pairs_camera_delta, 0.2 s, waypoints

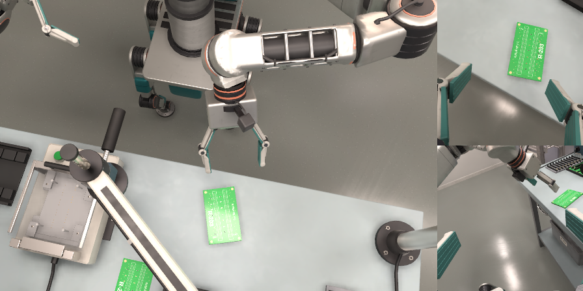R -250 -276 818, 87 46 17, -43 88 -20, 144. L 36 39 889, 7 78 62, -99 12 -4, 108. Camera 974, -1 -30 -95

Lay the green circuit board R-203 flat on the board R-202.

R: position x=+0 y=+0 z=+0 rotation rx=+0.0 ry=-0.1 rz=+0.1 grip=+1 | L: position x=+1 y=-5 z=+0 rotation rx=+0.4 ry=+0.1 rz=-0.2
